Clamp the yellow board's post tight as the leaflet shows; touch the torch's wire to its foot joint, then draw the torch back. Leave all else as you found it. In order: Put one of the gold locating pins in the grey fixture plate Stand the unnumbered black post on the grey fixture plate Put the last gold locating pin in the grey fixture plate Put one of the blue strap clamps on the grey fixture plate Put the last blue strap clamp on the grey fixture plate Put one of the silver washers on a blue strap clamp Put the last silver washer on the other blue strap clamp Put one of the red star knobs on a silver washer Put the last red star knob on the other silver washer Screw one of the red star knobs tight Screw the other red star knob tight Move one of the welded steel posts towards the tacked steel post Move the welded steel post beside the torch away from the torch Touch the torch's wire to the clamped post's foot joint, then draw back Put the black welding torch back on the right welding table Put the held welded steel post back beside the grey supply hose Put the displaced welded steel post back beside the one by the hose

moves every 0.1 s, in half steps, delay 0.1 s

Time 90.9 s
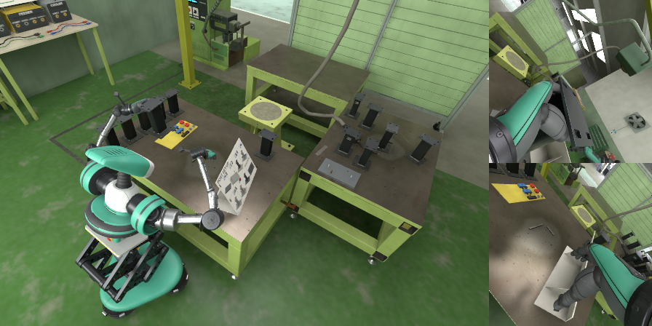C546 R455769509500600500525500597096t515488623i521606624m504606625r487607622l472604602e474769420 L377720576586483452451499413068t506496624i518413625m503412626r487410622l472396602e276796552

B508556499
B508562499
B509567500
B510571500
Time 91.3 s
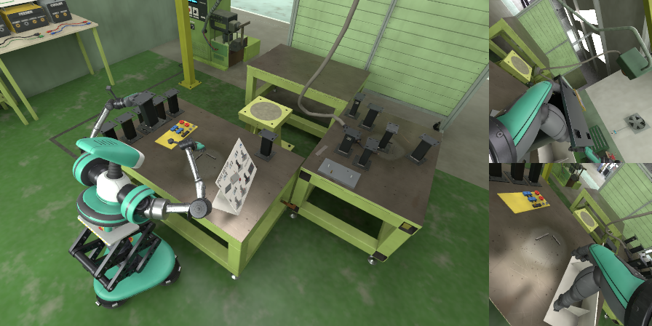C546 R440770523500600500525500597096t515488623i521606624m504606625r487607622l472604602e461769431 L362720590586483452451499413068t506496624i518413625m503412626r487410622l472396602e264796564

B511574500
B511575499
B510574500
B510572500
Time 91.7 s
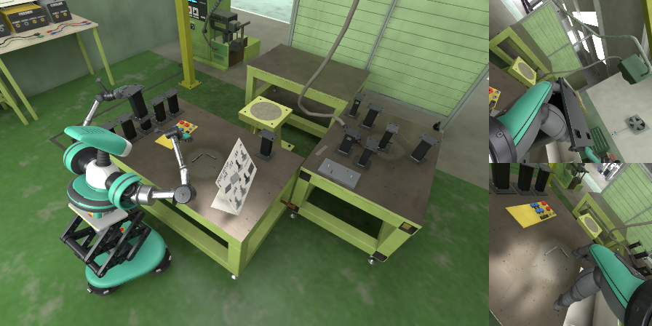C546 R415770546500600499526501597096t515488623i521606624m504606625r487607622l472604602e434769456 L337721614586483452451499413068t506496624i518413625m503412626r487410622l472396602e237796589

B510569500
B509565499
L501490494 B508559499
B507551500
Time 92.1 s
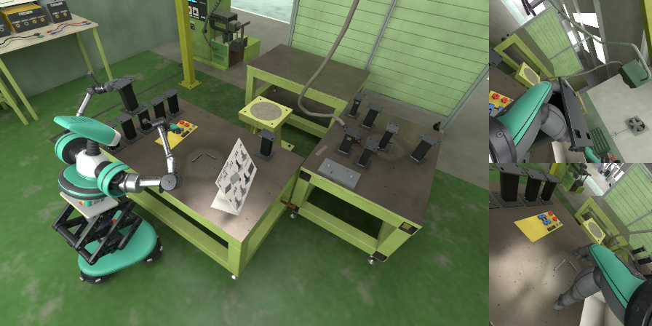C546 R396770564500600499526501597096t515488623i521606624m504606625r487607622l472604602e414769474 L317721632586483451451499413068t506496624i518413625m503412626r487410622l472395602e217796607

B506543500
B505535500
B504526499
B502516500
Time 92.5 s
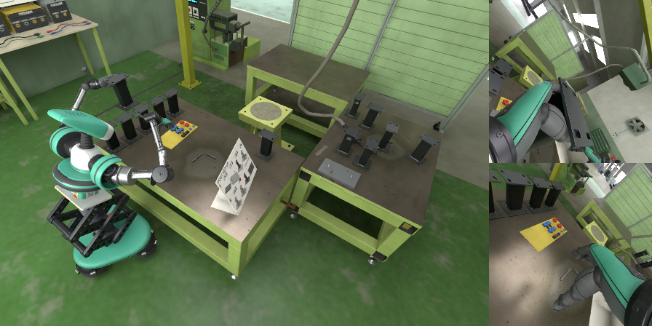C546 R386769574500600499526501597096t515488623i521606624m504606625r487607622l472604602e405769483 L307720641586483451450499413068t506496624i518413625m503412626r487410622l472395602e208796616

hold
hold
hold
hold
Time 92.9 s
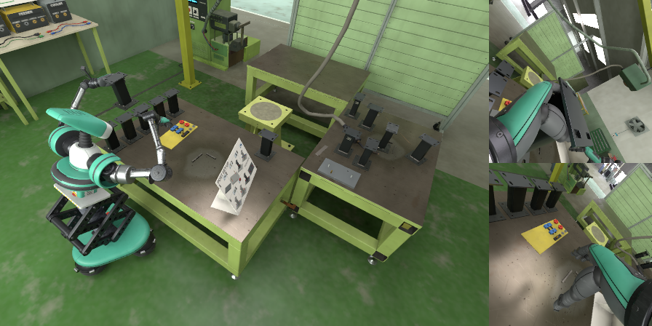C546 R384769575500600500526500597096t515488623i521606624m504606625r487607622l472604602e402769485 L306720642586483451450499413068t506496624i518413625m503412626r487410622l472395602e205796619

hold
hold
hold
hold
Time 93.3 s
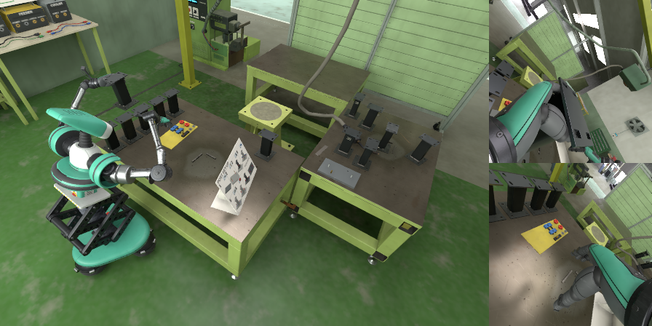C546 R384769575500600499526501597096t515488623i521606624m504606625r487607622l472604602e402769485 L306720643586483451451499413068t506496624i518413625m503412626r487410622l472395602e205796619

L500490493
Rr500497501
Ri501500500m501500500r500476499l501488505
Ri502500500m502500500r501442481l505457504
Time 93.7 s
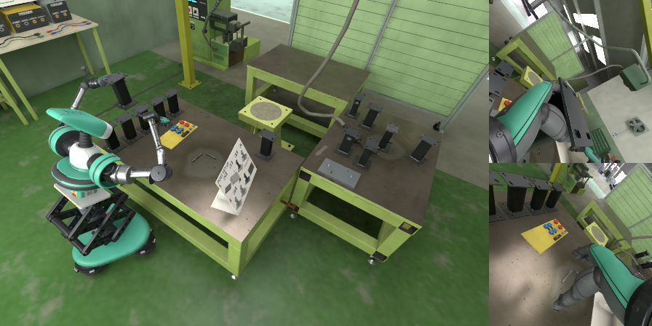C546 R384769575500600499526500597096t515488623i521606624m504606625r487600623l472602604e402769485 L306721643586483451451499413068t506496624i518413625m503412626r487410622l472395602e205796619

Ri502500500r502440455l507437481
Rr502462451l505450456
Rr501489467l503477458
Rl501498477
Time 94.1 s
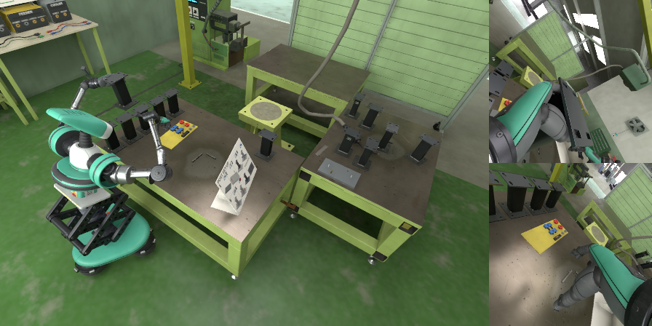C546 R384769575500600499526500597096t515488623i523606624m506606625r489540576l478538575e402769485 L306720643586483451451499413068t506496624i518413625m503412626r487410622l472395602e205796619

Rr501500498l500501491
R500502504t500503501i501493501m500496500r501500495l500501495
R503518527503500499500t500509501i501487501m500491500
R506536557t500511501i500486501m500488500
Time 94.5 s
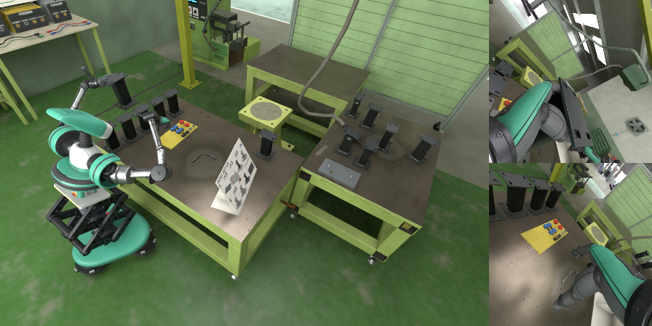C546 R384770576500600500526500597096t515489623i524601625m506604625r490540568l478539560e402769486 L306720642586483451451499413068t506496624i518413625m503412626r487410622l472395602e205796619

R511550580505500499500t500512500i500488500m500488500
R515560594505500499500t500512500i500489500m500488500
R515564599505500499500t500512500i500489500m500488500
R513566602506500497500t500514500i500489500m500488500e496518562
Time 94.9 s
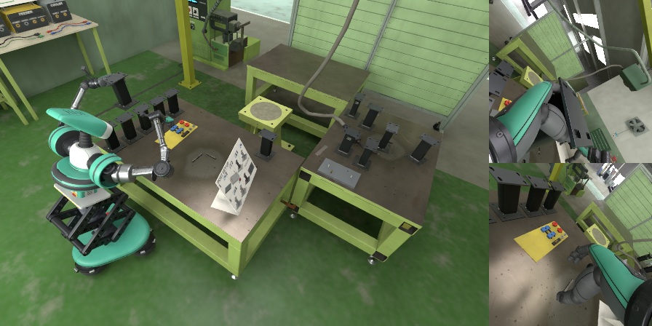C546 R387783596500600502525498597063t515507624i524583626m506587625r490540566l478539559e403773498 L306721643586483451451499413068t506496624i518413625m503412626r487410622l472395602e205796619

R511566601508500498500t500512500i500488500m500488500e493518563
R511566601508502498500t500511500i500488500m501488500e490522566
R513568602508502498500t500510500i500492500m501488500e485526570
R513566605508500498500t500509500i500494500m500493500e479524571
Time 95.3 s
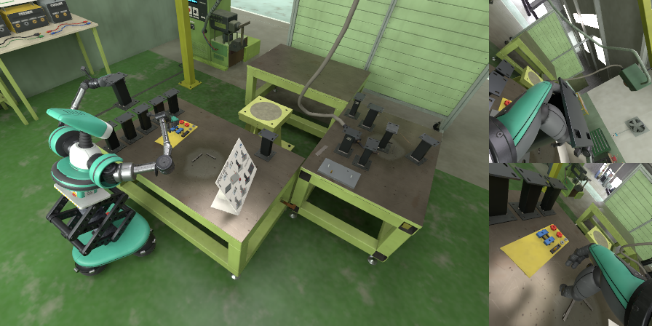C546 R389797617501600505526495596034t515521624i524569626m507571625r490540566l478539559e401777512 L306721643586483451451499413068t506496624i518413625m503412626r487410622l472395602e205796619

R513564602508500498500t500504500m500495500e474524573
R511564601508500498500t500503500m500497500e470524575
R513562602509500496500t500501500i500498500m500499500
R515562601t500507499i499496499m500496499r500501499l501500499
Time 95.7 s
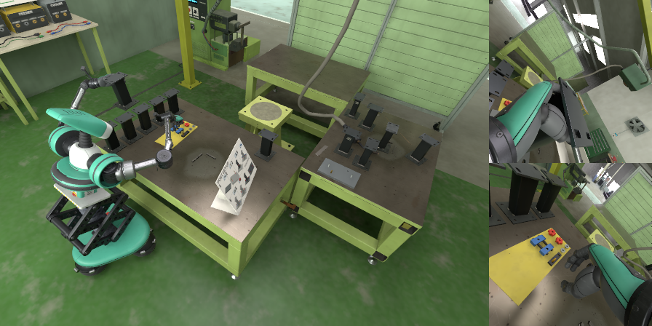C546 R392808636502600509525491596025t515526624i524566626m507566625r490540566l478539559e396780523 L306720642586483451451499413068t506496624i518413625m503412626r487410622l472395602e205796618

R514564596508502498500t500502500i500500499m500499500r500501500l501500500
R512568583508502498500i500501500
R509570561l500500501
R506568538505500496500
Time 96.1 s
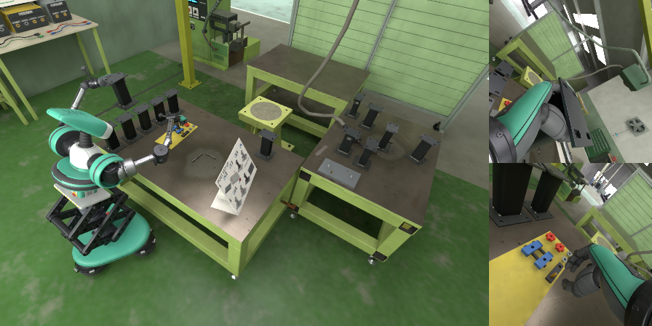C546 R394824656502599512526488596022t515528624i524565625m507565625r490541566l479539559e384787542 L306721643586483451451499413068t506496624i518413625m503412626r487410622l472395602e205796619

R503560518
R500546507
R500522500
hold
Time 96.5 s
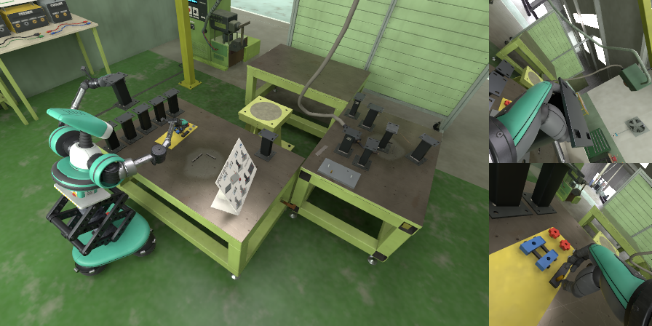C546 R395834659504599513526487596022t515528624i524565625m507565625r490541566l479539560e381790544 L306721643586483451451499413068t506496624i518413625m503412626r487410622l472395602e205796619

hold
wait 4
R499492495
R499490495
hold
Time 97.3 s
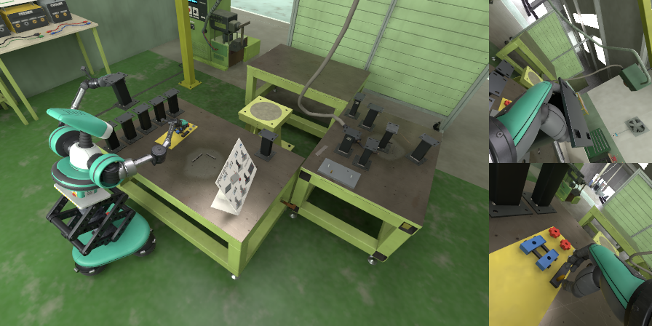C546 R395835659504599513526486596022t515528624i524565625m507565625r490541566l479539560e381791544 L306721643586483451451499413068t506496624i518413625m503412626r487410622l472395602e205796619

hold
hold
R498512499
R498528499e494506503
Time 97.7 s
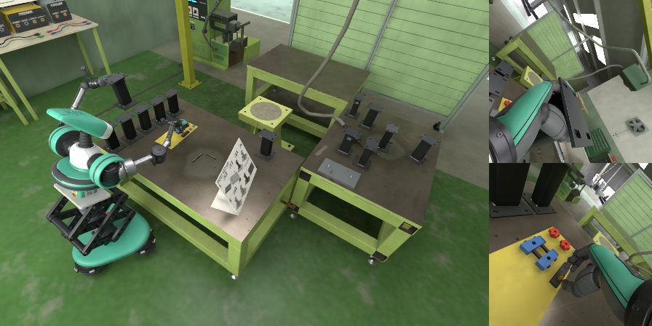C546 R395835659504599513526486596022t515528624i524565625m507565625r490541566l479539560e381791544 L306720643586483451451499413068t506496624i518413625m503412626r487410622l472395602e205796619

R498538499
R501530498
R499518497
hold
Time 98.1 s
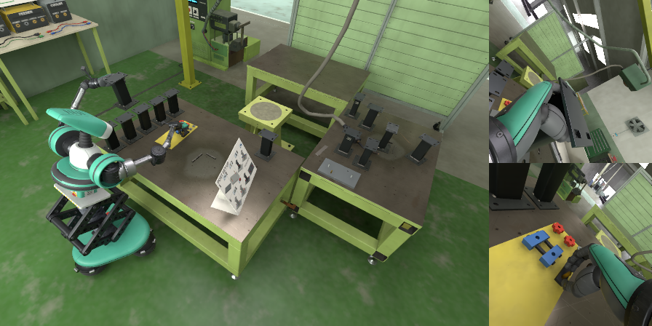C546 R395842659504599513526486596022t515528624i524565625m507565625r490541566l479539560e379793545 L306721643586483451451499413068t506496624i518413625m503412626r487410622l472395602e205796619

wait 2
Rt500506500i500495500m500495500
hold
Ri500494500m500495500
Rt500505500i500494500m500495500
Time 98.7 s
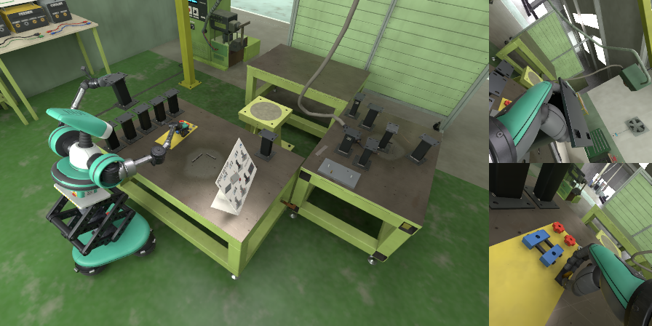C546 R395842659504599513526486596013t515533625i524561626m507561625r490541566l479539560e379793545 L306721643586483451451499413068t506496624i518413625m503412626r487410622l472395602e205796619

Rt500504500i500494500m500495500
Rt500505500i500494500m500495500
Rt500505500i500494500m500494500
Rt500501500m500499500
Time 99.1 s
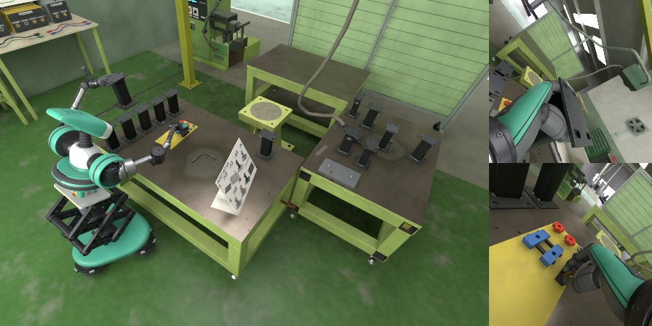C546 R395842659504599513526486596004t515537625i524555626m507556626r490541566l479539560e379793545 L306721643586483451451499413068t506496624i518413625m503412626r487410622l472395602e205796619

Rt500505498i499498498m500498498l500500499
Rt501509496i499497498m499496497r500500497l500500497
Rl501500497
Rt501509497i499496498m499495498
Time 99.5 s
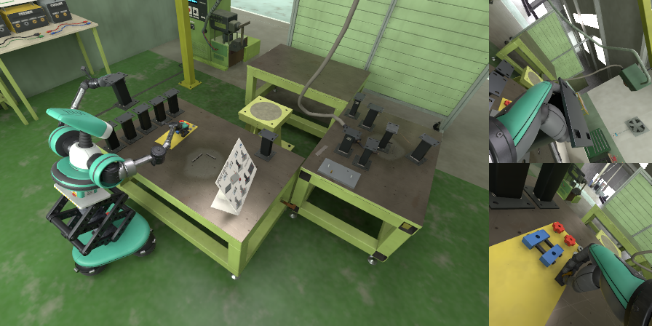C546 R395842659504599513526486596001t515538624i524553625m507555625r490541565l479539559e379793545 L306721643586483451451499413068t506496624i518413625m503412626r487410622l472395602e205796619

Rt500508498m500495498r500500497l501501498
Rl500500498
Ri499496499r499500497l500500498
Rr499500497l500500498
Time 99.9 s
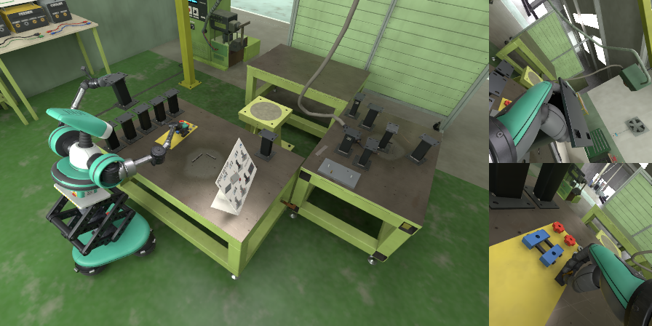C546 R395842659504599513526486596000t515539624i524553625m506555625r491541561l479540555e379793545 L306720643586483451451499413068t506496624i518413625m503412626r487410622l472395602e205796619

R499488497
R499472497
R499452497r500501498l500501498
R499432497
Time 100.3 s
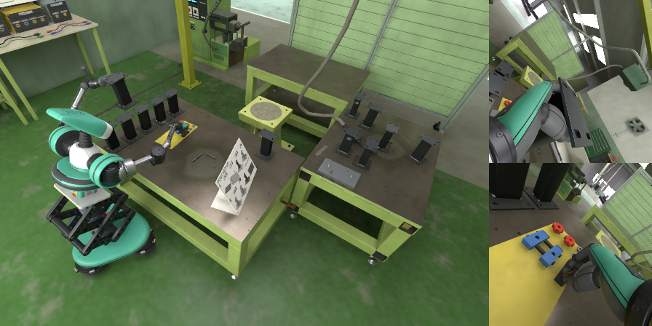C546 R395839659504599513526486596000t515538624i524553625m506555625r490540559l479540553e380792545 L306721643586483451451499413068t506496624i518413625m503412626r487410622l472395602e205796619

R499416481
R501402454
R507400421r500502499l500501500e566462430
R509406397499500502500e570468407
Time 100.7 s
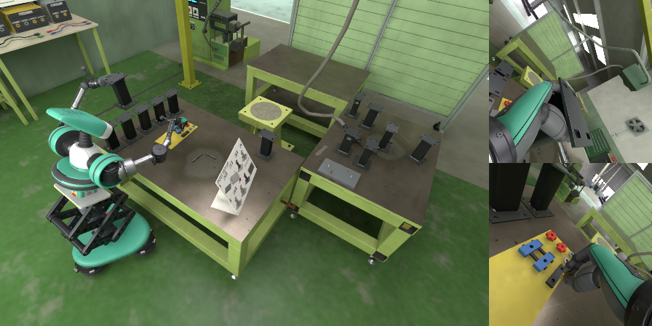C546 R395825656504599514526486596000t515539624i524553625m506555625r490541557l478541552e384787541 L306721643586483451451499413068t506496624i518413625m503412626r487410622l472395602e205796619

R509418380e565474399
R505424376
R505424376
R504422377496500502500
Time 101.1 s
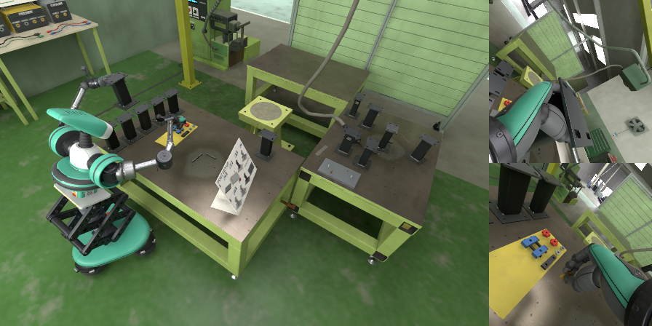C546 R397807632504599514526486595000t515539624i524553625m506555625r490543557l478542552e399781516 L306721643586483451450499413068t506496624i518413625m503412626r487410622l472395602e205796619

R507422377
R507420377
R508420378497498501500e510472407
R507422377
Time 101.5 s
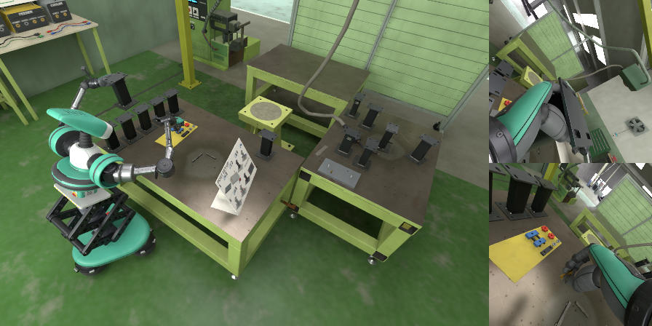C546 R398794611504599513526486596000t515539624i524553625m506555625r490543557l478542552e403778502 L306721643586483451450499413068t506496624i518413625m503412626r487410622l472395602e205796619

R508422375496500502500
R509420373496500502500
R510422379
R507428388
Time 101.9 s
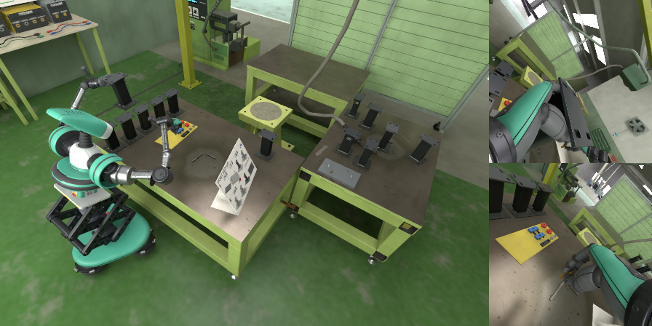C546 R400777584503599512526488596000t515539624i524553625m506555625r490543557l478542552e402773480 L306721643586483451450499413068t506496624i518413625m503412626r487410622l472395602e205796619

R501440406
R499452426497500501500
R499468451
R501482475
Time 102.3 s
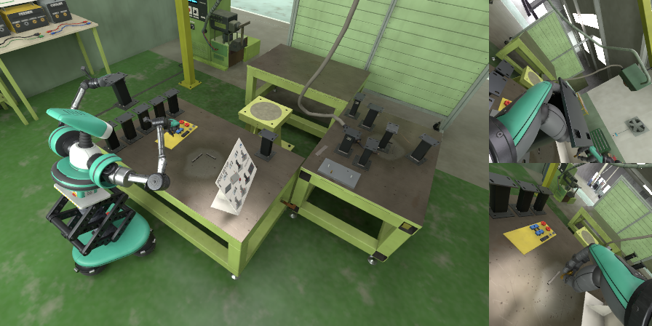C546 R401766568503599511526488596000t515539624i524553625m506555625r490543557l478542552e400772471 L306720643586483451450499413068t506496624i518413625m503412626r487410622l472395602e205796619

hold
hold
hold
hold
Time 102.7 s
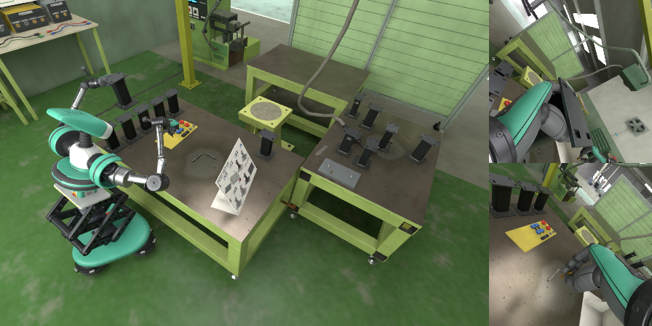C546 R401765566503599510526489596000t515539624i524553625m506555625r490543557l478542552e400772472 L306721643586483451450499413068t506496624i518413625m503412626r487410622l472395602e205796619

hold
R499498495
R499500495
hold
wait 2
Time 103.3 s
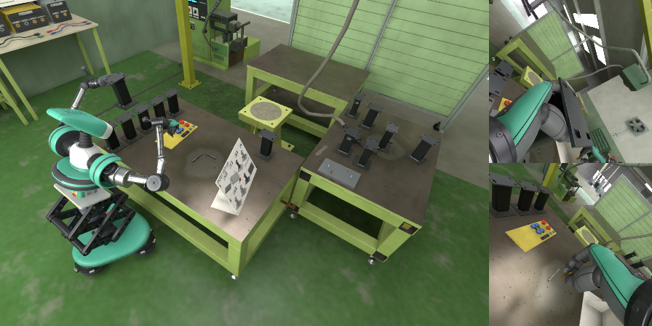C546 R401765566503599510526489596000t515539624i524553625m506555625r490543557l478542552e400772471 L306720643586483451451499413068t506496624i518413625m503412626r487410622l472395602e205796619

hold
B500497500
B500494500
B500490500
B500487500
B499482500
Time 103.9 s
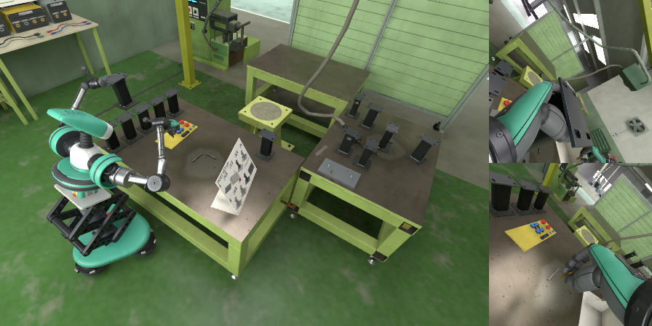C546 R403765565503599510526489596000t515539624i524553625m506555625r490543557l478542552e403772469 L308721641586483451450499413068t506496624i518413625m503412626r487410622l472395602e208796617

B499479500
B499476500
B500473500
B499469501
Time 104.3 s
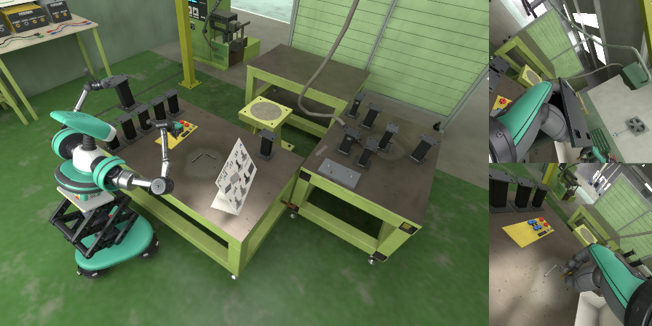C546 R410765559503599510526489596000t515539624i524553625m506555625r490543557l478542552e410772464 L315720636586483451450499413068t506496624i518413625m503412626r487410622l472395602e216796611

B499465501
B499462500
B499459500
B499456500
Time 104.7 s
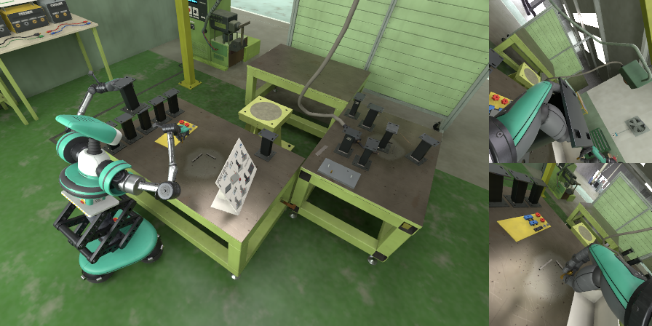C546 R422765551503599510526489596000t515539624i524553625m506555625r490543557l478542552e422772455 L326720627586483451451499413068t506496624i518413625m503412626r487410622l472395602e227796602

B499453500
B499450500
B499448501
B499445501
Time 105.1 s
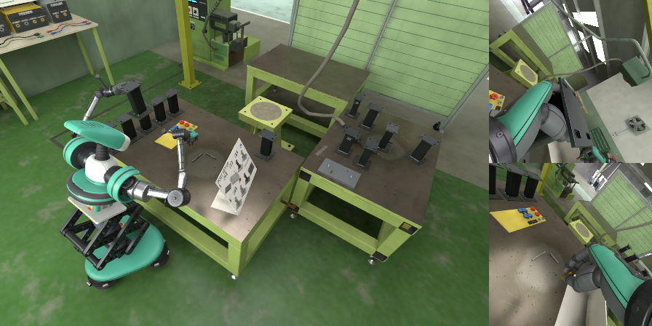C546 R435765542503599510526489596000t515539624i524553625m506555625r490543557l478542552e434772447 L339721618586483451451499413068t506496624i518413625m503412626r487410622l472395602e239796594

B499442500
B498439500
B498438500
B498436500
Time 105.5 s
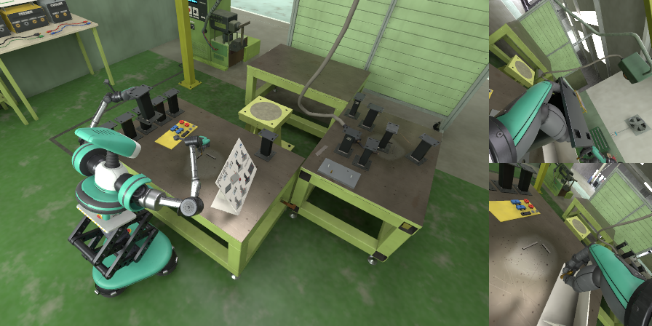C546 R456765526503599510526489596000t515539624i524553625m506555625r490543557l478542552e457772429 L360721603586483452451499413068t506496624i518413625m503412626r487410622l472395602e262796576

B499433501
B499431501
B498430501
B498428500
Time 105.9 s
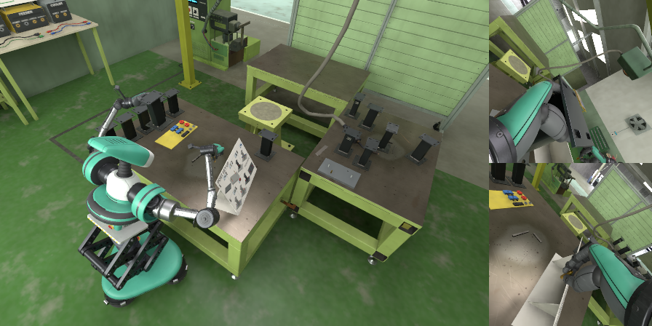C546 R478765511503599510526489596000t515539624i524553625m506555625r490543557l478542552e480772414 L382721587586483452451499413068t506496624i518413625m503412626r487410622l472395602e284796560

B498426500
B498425500
B498425500
B499424501
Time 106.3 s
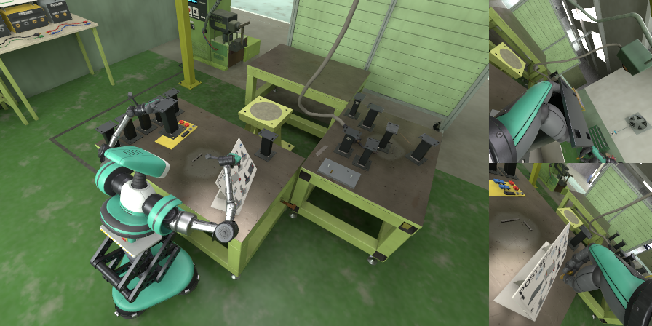C546 R502765493503599510526489596000t515539624i524553625m506555625r490543557l478542552e504772396 L406721569586483452451499413068t506496624i518413625m503412626r487410622l472395602e308796542

B498423501
B498421501
B498421500
B498421500
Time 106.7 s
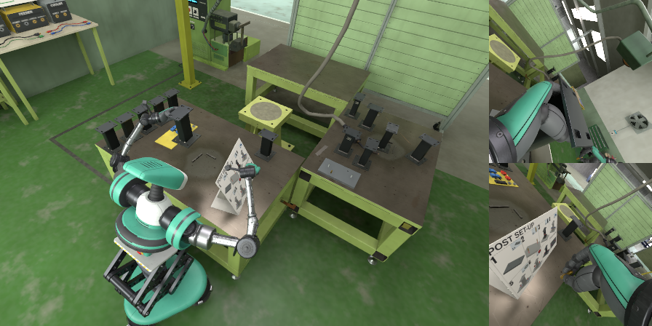C546 R526765475503599510525489596000t515539624i524553625m506555625r490543557l478542552e529772378 L430721551586483452451499413068t506496624i518413625m503412626r487410622l472395602e334796524

B498421500
B498421501
B498421501
B498422500
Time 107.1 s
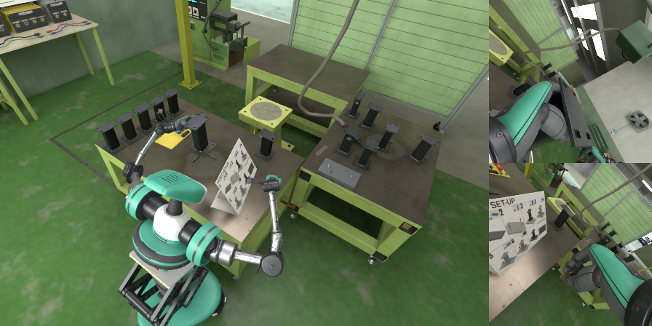C546 R549765459503599510525489596000t515539624i524553625m506555625r490543557l478542552e549772364 L453720535586483452451499413068t506496624i518413625m503412626r487410622l472395602e353796510

B498422500
B498423500
B498423501
B499424501
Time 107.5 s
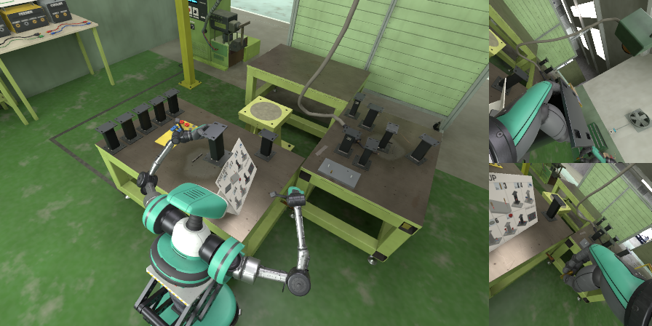C546 R577765438503599510525489596000t515539624i524553625m506555625r490543557l478542552e580772341 L481721514586483452451499413068t506496624i518413625m503412626r487410622l472395602e384796487

B499425501
B498427500
B498429500
B498431500
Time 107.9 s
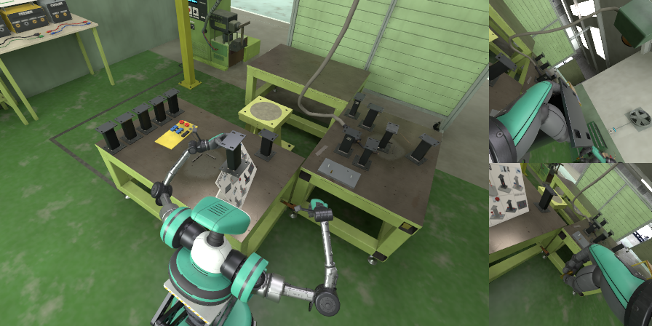C546 R599765423503599510525489596000t515539624i524553625m506555625r490543557l478542552e598772328 L503721499586483452451499413068t506496624i518413625m503412626r487410622l472395602e402796474

R496496495 B499432501
B498434500
B498436500
B498438500
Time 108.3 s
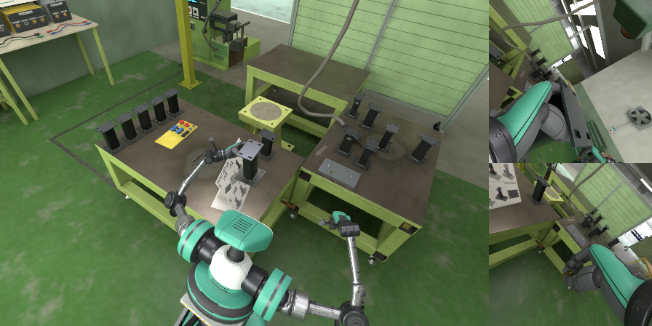C546 R623765405503599510525489596000t515539624i524553625m506555625r490543557l478542552e626772308 L527721481586483452451499413068t506496624i518413625m503412626r487410622l472395602e430796454

B499440501
Rt499508498m500495498 B499443501
B499446500
B499448500
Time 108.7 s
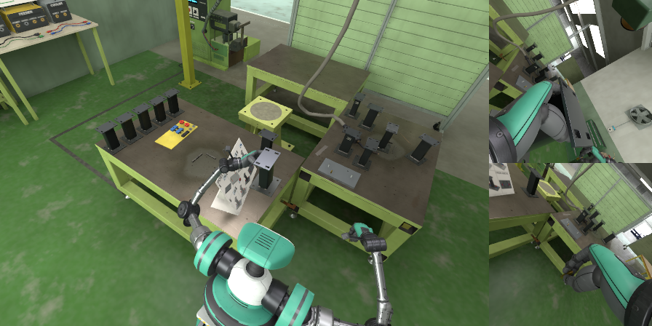C546 R640765393503599510525489596000t515539624i524553625m506555625r490543557l478542552e640772298 L544720468586483452452499412068t506496624i518413625m503412626r487410622l472395602e444796443

B499451500
B499454501
B499457500
B499460500
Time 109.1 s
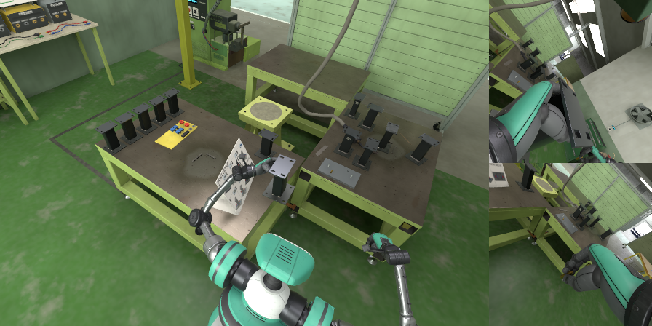C546 R658765381503599510525489596000t515539625i524553625m507555626r490543557l478542552e660772284 L562720455586483453452499412068t506496624i518413625m503412626r487410622l472395602e464796429

B499463500
B499466501
B499470500
B499474500
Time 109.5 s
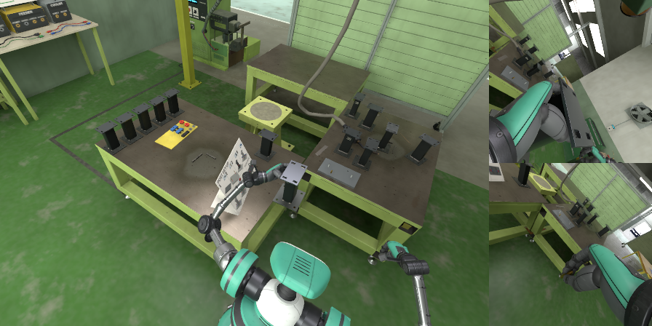C546 R669765373503599510525489596000t515539625i524553625m507555626r490543557l478542552e669772278 L573720448586483453452499412068t506496624i518413625m503412626r487410622l472395602e472796423

B499477500
B500480500
B500483500
B500487500
